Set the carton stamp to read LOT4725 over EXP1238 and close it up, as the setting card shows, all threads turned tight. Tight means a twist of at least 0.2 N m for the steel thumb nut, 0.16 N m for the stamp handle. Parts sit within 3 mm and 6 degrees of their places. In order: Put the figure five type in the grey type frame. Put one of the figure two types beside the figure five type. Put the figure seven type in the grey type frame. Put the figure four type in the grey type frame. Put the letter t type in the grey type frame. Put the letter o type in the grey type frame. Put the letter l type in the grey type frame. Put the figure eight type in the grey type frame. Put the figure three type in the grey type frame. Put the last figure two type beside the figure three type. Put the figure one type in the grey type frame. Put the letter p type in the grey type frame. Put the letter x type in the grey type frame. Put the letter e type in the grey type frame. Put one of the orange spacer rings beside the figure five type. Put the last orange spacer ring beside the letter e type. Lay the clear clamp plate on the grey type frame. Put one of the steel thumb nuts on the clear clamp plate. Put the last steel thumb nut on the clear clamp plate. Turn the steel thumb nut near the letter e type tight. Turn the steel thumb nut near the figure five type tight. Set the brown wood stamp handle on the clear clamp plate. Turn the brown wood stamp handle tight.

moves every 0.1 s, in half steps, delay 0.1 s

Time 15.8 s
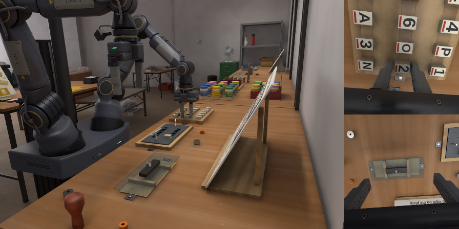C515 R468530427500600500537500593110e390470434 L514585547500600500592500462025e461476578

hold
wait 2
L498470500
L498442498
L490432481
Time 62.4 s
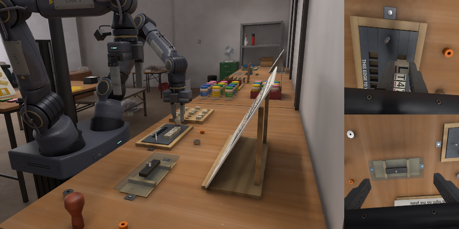C515 R468530427500600500537500593110e390470434 L503577508500600500592500461024e467477564

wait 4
L500510502
L500522502
L500528502
L498528500
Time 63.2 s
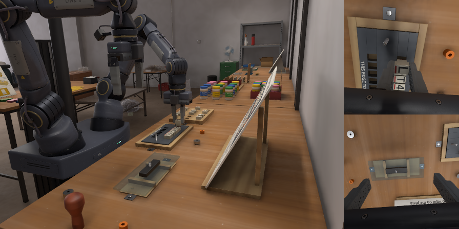C515 R468530427500600500537500593110e390470434 L503580508500600500592500461024e468478563

L498526500
L498518500500500500512
hold
L498502500
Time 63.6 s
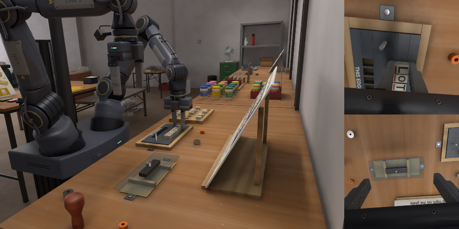C515 R468530427500600500537500593110e390470434 L503585508500600500592500461024e471479561

hold
hold
hold
hold
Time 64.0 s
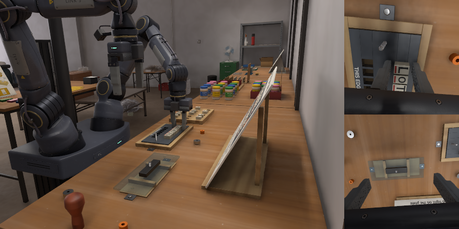C515 R468530427500600500537500593110e390470434 L503586508500600500592500461036e471479561

hold
L500470502
L501446508
L507444532
L517456559
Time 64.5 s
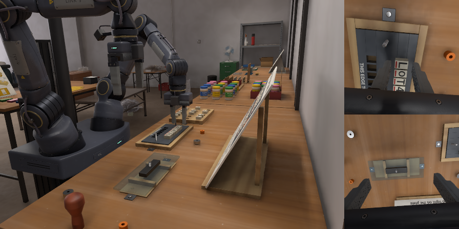C515 R468530427500600500537500593110e390470434 L503579510500600500592500461036e468478563

L527476584
L530492598
L533498604
L531498604
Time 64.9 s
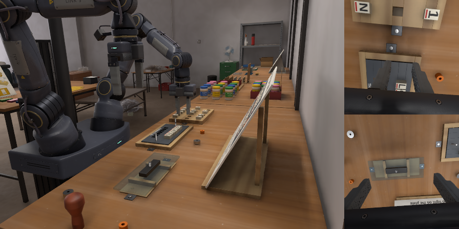C515 R468530427500600500537500593110e390470434 L510574528500600500592500461036e461475573

L531498604
L531498602
L533498604
L533500604
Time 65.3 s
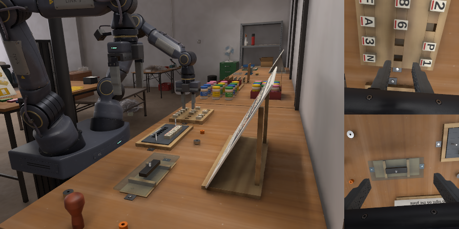C515 R468530427500600500537500593110e390470434 L517574551500600500592500461036e457475580

L530502598
L525508582
L517522555
L508532527
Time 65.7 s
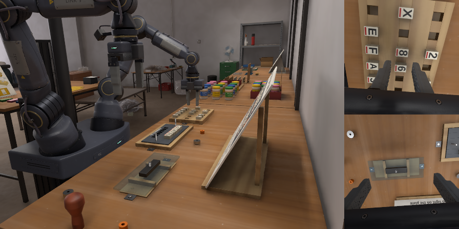C515 R468530427500600500537500593110e390470434 L524576570500600500592500461036e457476584

L501522510
hold
hold
hold
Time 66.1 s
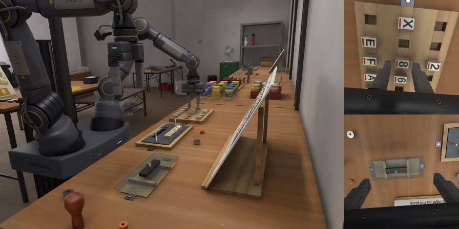C515 R468530427500600500537500593110e390470434 L524580573500600500592500461036e460478585

hold
hold
L498498498
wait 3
L498512498
